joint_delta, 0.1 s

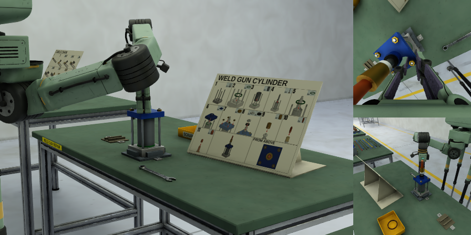R joints 62 103 -67 119 -69 95 97, 634 31 174, 10 11 -99, -57 -81 -15, 19. Torso joints 570. Base. Camera -193 -1353 408, 56 81 -17, 82 -57 0

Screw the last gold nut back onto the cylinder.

R481470517501477531231499 B500500500
